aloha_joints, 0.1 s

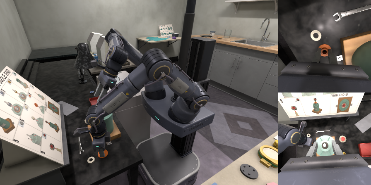R joints 4 43 63 99 -80 76 79, 499 -2 1001, 55 0 -84, 1 -100 0, 48. L joints -11 53 -5 83 -21 50 2, 546 131 776, 0 0 -100, -35 -94 0, 23. Torso joints 440. Base. Camera 609 622 1366, -41 -77 -49, -88 48 0
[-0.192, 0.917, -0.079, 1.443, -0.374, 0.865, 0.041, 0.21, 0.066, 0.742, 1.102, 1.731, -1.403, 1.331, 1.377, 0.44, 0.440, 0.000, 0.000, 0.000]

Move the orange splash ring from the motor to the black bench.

[-0.190, 0.918, -0.079, 1.442, -0.374, 0.865, 0.039, 0.35, 0.066, 0.742, 1.102, 1.731, -1.403, 1.331, 1.376, 0.44, 0.440, 0.000, 0.000, 0.000]
